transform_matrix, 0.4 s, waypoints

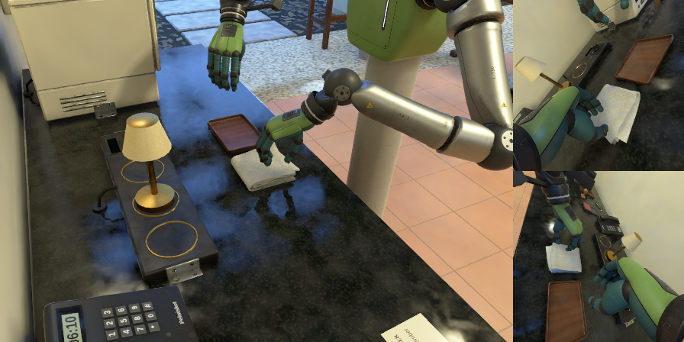R 511 20 162, 4 6 -100, 56 82 7, 30, tips 15 24 124, 21 69 125, 4 69 125, -12 70 122, -28 72 109. L 482 213 56, 6 -5 -100, -86 51 -8, 26, tips 15 -27 124, 21 -67 125, 4 -68 125, -13 -69 121, -27 -71 109. Camera 869 924 600, -34 -73 -59, -91 42 1
right matrix: -0.826 0.563 0.040 0.511 0.564 0.823 0.062 0.020 0.002 0.074 -0.997 0.162; gripper: 0.030; thumb: 0.015 0.024 0.124; index: 0.021 0.069 0.125; middle: 0.004 0.069 0.125; ring: -0.012 0.070 0.122; little: -0.028 0.072 0.109
left matrix: -0.514 -0.856 0.058 0.482 -0.858 0.511 -0.050 0.213 0.013 -0.076 -0.997 0.056; gripper: 0.026; thumb: 0.015 -0.027 0.124; index: 0.021 -0.067 0.125; middle: 0.004 -0.068 0.125; ring: -0.013 -0.069 0.121; little: -0.027 -0.071 0.109

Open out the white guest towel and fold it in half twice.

right matrix: -0.825 0.564 0.040 0.511 0.565 0.823 0.061 0.020 0.001 0.073 -0.997 0.163; little: -0.027 0.072 0.109
left matrix: -0.506 -0.860 0.059 0.481 -0.862 0.504 -0.050 0.206 0.013 -0.076 -0.997 0.033; gripper: 0.028; thumb: 0.015 -0.026 0.124; index: 0.021 -0.068 0.125
